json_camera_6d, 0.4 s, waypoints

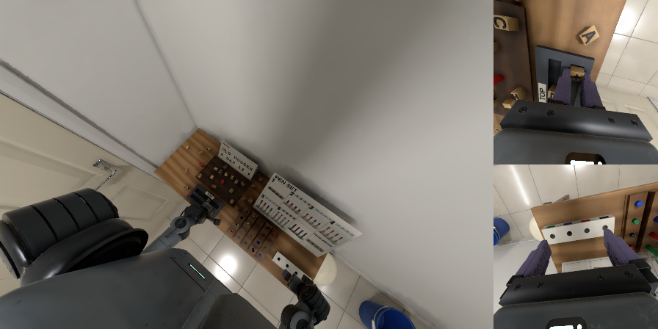R 207 498 699, 0 36 93, -80 -56 22, 94. L -202 261 903, 10 24 97, -60 79 -13, 21. Base. Head 37 69. Camera 970, 0 -36 -93
{"right": {"position": [0.207, 0.498, 0.699], "rotation": [-0.602, 0.745, -0.288, -0.799, -0.561, 0.217], "gripper": 0.094}, "left": {"position": [-0.202, 0.261, 0.903], "rotation": [0.796, 0.566, -0.217, -0.598, 0.790, -0.134], "gripper": 0.021}, "base": [0.000, 0.000, 0.000], "head": [0.646, 1.201]}

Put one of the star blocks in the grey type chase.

{"right": {"position": [0.207, 0.498, 0.699], "rotation": [-0.602, 0.745, -0.288, -0.798, -0.561, 0.218], "gripper": 0.094}, "left": {"position": [-0.197, 0.262, 0.908], "rotation": [0.795, 0.567, -0.216, -0.606, 0.745, -0.277], "gripper": 0.036}, "base": [0.000, 0.000, 0.000], "head": [0.645, 1.201]}
